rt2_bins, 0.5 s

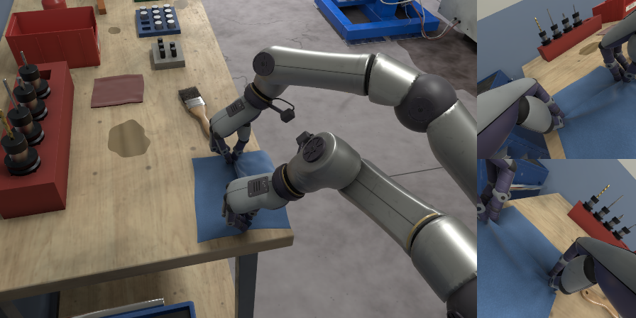R 630 -464 919, 1 -4 -100, 89 46 -1, 0, tips 17 43 137, 23 57 139, 5 55 138, -12 52 134. L 564 -293 930, 9 -17 -98, -97 -23 -5, 0, tips 17 -43 138, 23 -57 139, 6 -55 138, -12 -53 134. Camera 475 243 1607, 14 -71 -69, -98 -20 1

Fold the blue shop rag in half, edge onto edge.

0 130 129 158 128 126 128 255 130 141 118 127 120 123 128 123 125 128 128 128 129 128 150 128 128 128 255 128 128 128 128 128 128 128 128 128 128 128 128
